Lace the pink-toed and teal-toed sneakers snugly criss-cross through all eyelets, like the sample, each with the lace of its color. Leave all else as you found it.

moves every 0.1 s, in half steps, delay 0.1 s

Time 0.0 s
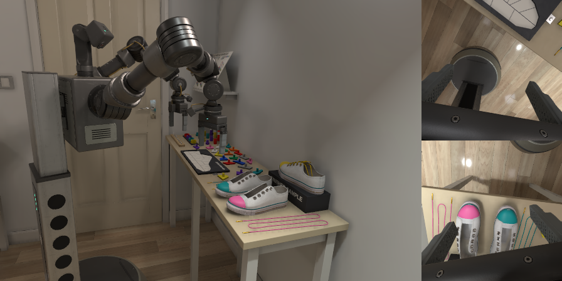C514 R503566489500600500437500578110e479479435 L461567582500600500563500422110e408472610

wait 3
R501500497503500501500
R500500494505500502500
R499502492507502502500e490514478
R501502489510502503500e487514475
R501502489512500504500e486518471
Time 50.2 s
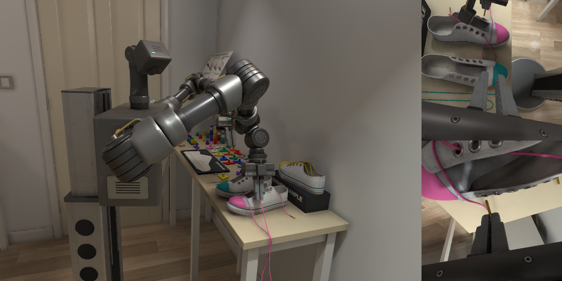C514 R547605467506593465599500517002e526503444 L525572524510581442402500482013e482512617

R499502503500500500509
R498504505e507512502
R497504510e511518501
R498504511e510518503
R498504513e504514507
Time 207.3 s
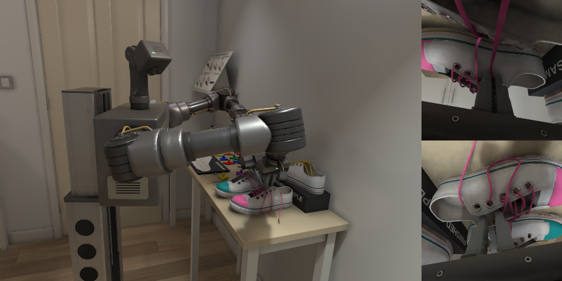C514 R559601489499591541406514468012e542527401 L557604496530579447593487533004e520528590

R499510504
R499508504
hold
hold
R501498502502500499488
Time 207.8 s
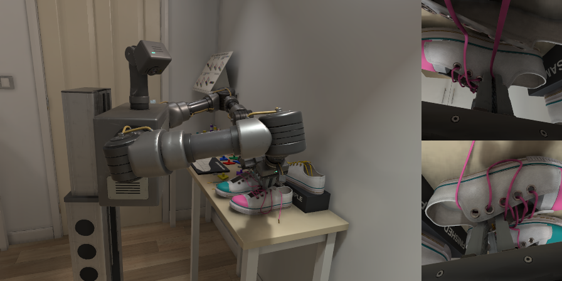C514 R559604490499591541406514468012e543529402 L557604496530579447593487533004e520528590

hold
hold
hold
hold
hold
R500500500500500500509 L500500500500500500510
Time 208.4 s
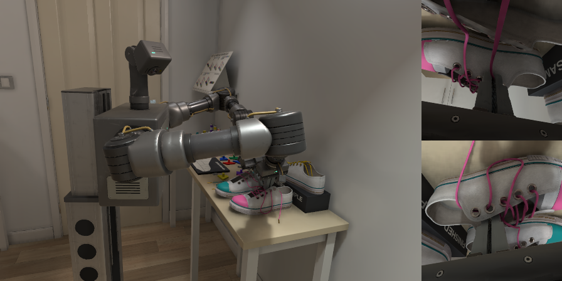C514 R559604490500591541406514468002e543529402 L557604496530579447593487533004e520528590

L500500500500500500509
hold
hold
L498496501
L496490506
R501502497494500502500 L495476516
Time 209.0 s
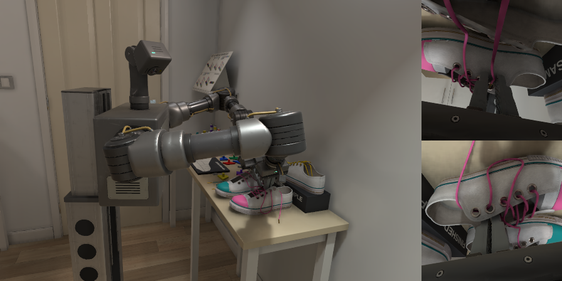C514 R559604490500591541406514468003e543530402 L557604496530579447593487533013e520528590

R504508492484500503500 L494458532e471468527
R505514490469500502500 L499438547e457458540
R503518490457500498509 L508424561e448458545
R502520493450500496500 L512428559e449464543
R501522491450498496500 L511444545
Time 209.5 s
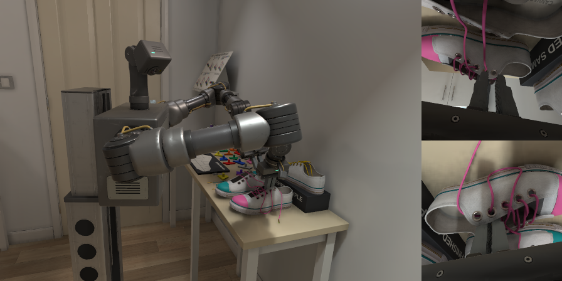C514 R559605489498597526406507466003e542525413 L556593504531579447593486533013e513521597

R501522496464498500500 L508470525
R501514496481498500500
R501502497 L503498501
hold
hold
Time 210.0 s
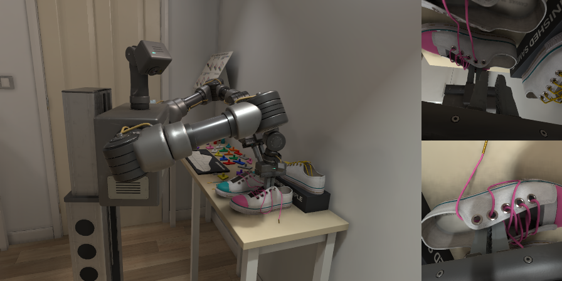C514 R560609487499600500407500464003e539522432 L558585511530579447593487533013e507518601

hold
hold
L499500498
hold
hold
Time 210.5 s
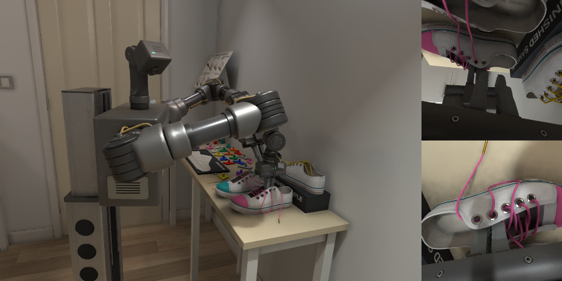C514 R560609487500600501407500464003e539522432 L558585511530579447593487533013e507518601

R500500500500500500490 L487492511501502502500
R502500499497500499500 L472482522501506508500
R508502497485502494500e484488541 L447466541499510515500
R518502496473504490500e468482581 L431456553498512518500
R530502500466510488500e456490608 L436460549498512518500
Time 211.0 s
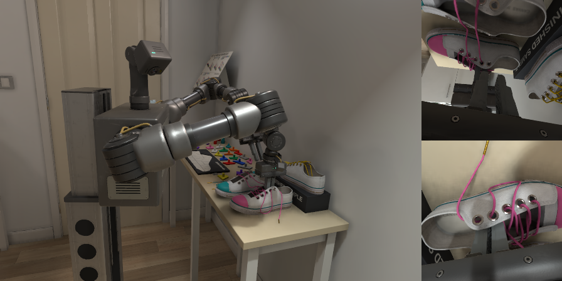C514 R560609487501600498407500464002e538521434 L553582514525581446595491530013e503516605

R542496507471516489500e455506608 L455472536498508513500
R549492513486514490500 L478486516
R551488514505510490500 L493496504501502502500
R547476507526498483500
R546464497540490474500
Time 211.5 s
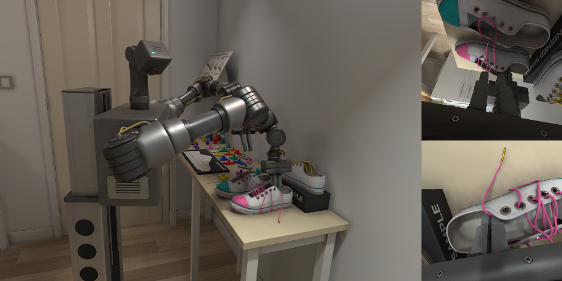C514 R570608489508598481404502473002e530521454 L543576522515582444597500525013e494515611

R544464481542484467500
R547476463535484465500
R540502444514488474500
R530528433495492485500 L500500500
R517554425477500495500
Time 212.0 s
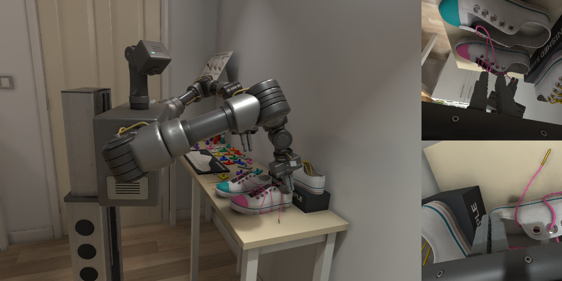C514 R581602483532595508411533468002e538515424 L543576522514582444597499524013e494515611

R508562423468506505500
R492546416463518515500
R481522407461528522500e494508544
R475504401459534522500e491502547
R473498403459536522500e490510552
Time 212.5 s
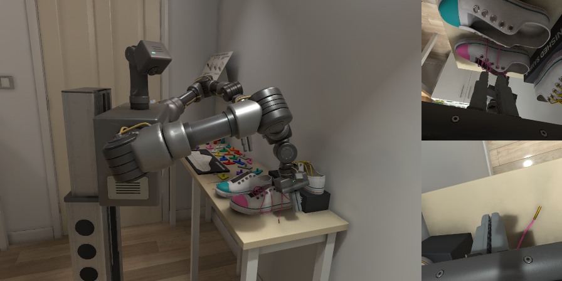C514 R582614463525595483407519469002e539520427 L543576522514582444597500524013e494515611

R474504429469532519500e491514549
R478516461480524515500e492518545
R485528501497512510500
R490538527510506505500
R493536530516502503500
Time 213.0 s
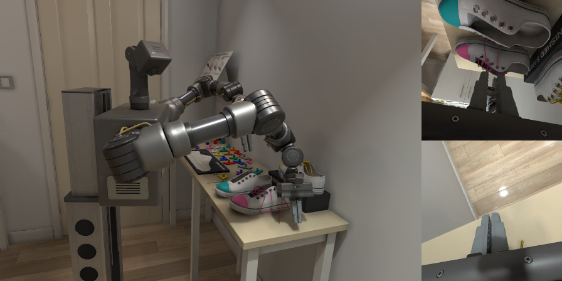C514 R576616450505591459401500488002e537523437 L543576522514582444597500524013e494515611

R497528516511500502510
R500516506506500500500
hold
hold
R500496500 L501500497
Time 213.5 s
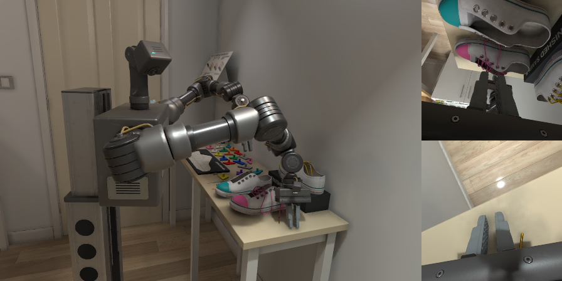C514 R576622454504594466401500489012e539527435 L543576522514582444597500524013e494515611

R500486500 L507504483504502501500
R499470498503498501500 L517508463511504501500
R496440495510494503500 L531514428522510501500
R492410488519488506500 L544520399528514503500e599446363
R487384481535478509500 L552524379533516504500e605444325
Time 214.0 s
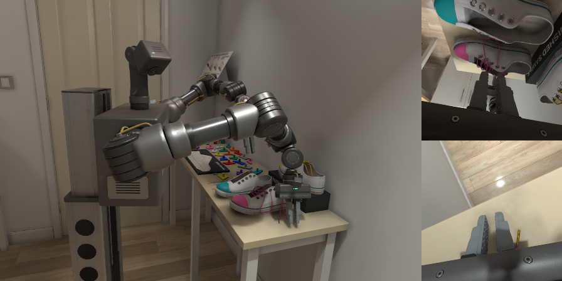C514 R575617454504595468401500487012e539523433 L546578516513585449598499522013e502512603

R480376471548472511500 L554526374535516503500
R472374461557476512500e465422309 L552526374535516503500
R466380448561484513500e453448300 L552530379533516504500
R462386437562494515500 L544540394531518504500
R460390427560502515500 L538556413528518503500
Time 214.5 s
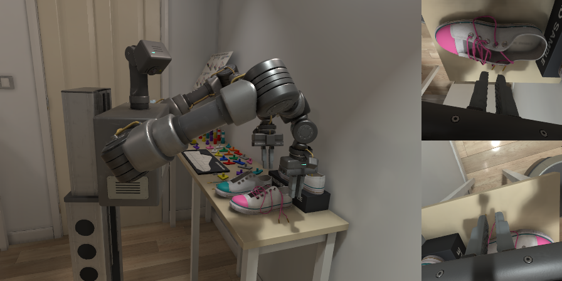C514 R570588446498600506405500470012e532503396 L559584486503596473600498507013e523502557

R459396423559508518500 L527576438523518500500
R460402427557508519500 L520592459518518498500
R470422443546506516500 L514600472518518498500
R481446462530504513500 L511596475516516499500
R490474482515502507500 L510576480512514498500
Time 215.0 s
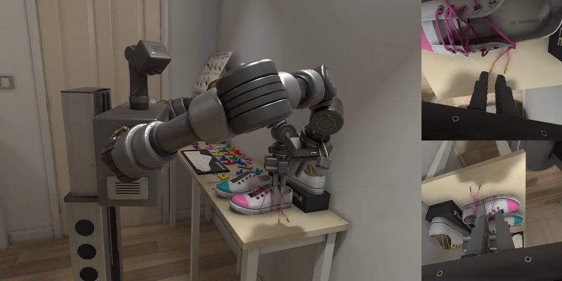C514 R561564429488586550403501474012e516507356 L565602471500600493600500492013e528512524

L509550489508510497500
R498498501 L504524494
hold
hold
hold
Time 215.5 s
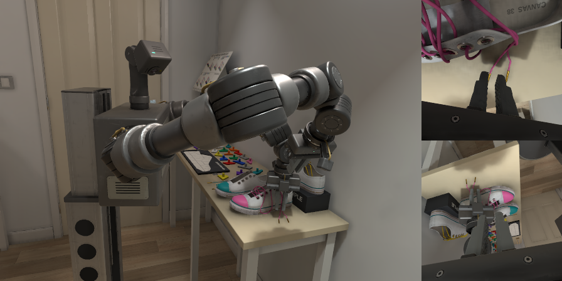C514 R560561427486582556403500475012e514508352 L567614468500600499599500484013e529519514

hold
L499524498503498501500e509534497
L499546496503496501500e515552493
L496554495
L499538498
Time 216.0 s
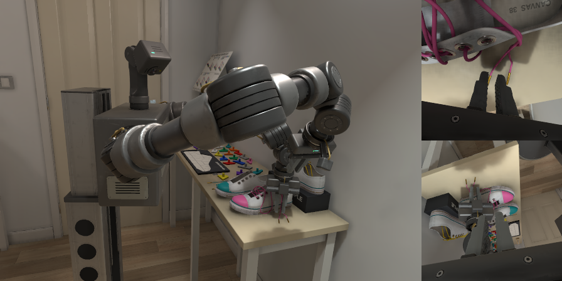C514 R560561427486582556403500475012e514508352 L567618468500600500599500485013e531524514

L497522499
L498510501
L500504500
hold
L500502500500500500488
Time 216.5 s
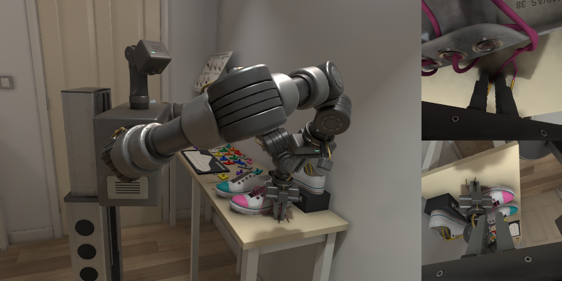C514 R560561427486582556403500475012e514508352 L566623467500600500599500486012e531528513

hold
hold
hold
hold
L500496500
